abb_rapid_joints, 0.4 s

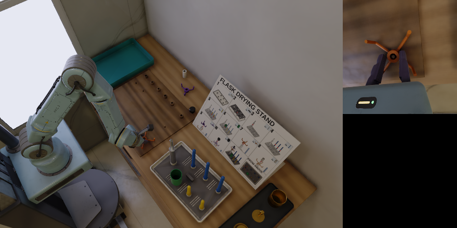R joints 14 38 -23 138 116 42 15, 442 -181 24, 50 1 -87, 1 -100 -1, 32. Torso joints 513. Base. Camera 246 -743 1145, 29 45 -84, 80 -60 -5
MoveAbsJ [14.0,38.4,-22.6,138.4,115.5,41.5,15.3], vmax, fine, tool0;
g_MoveTo 32.0;
Set_torso [512.5];
Set_base [0.0,0.0,0.0];

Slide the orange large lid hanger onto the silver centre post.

MoveAbsJ [14.0,38.4,-22.7,138.5,115.6,41.8,15.1], vmax, fine, tool0;
g_MoveTo 0.5;
Set_base [0.0,-0.1,0.0];
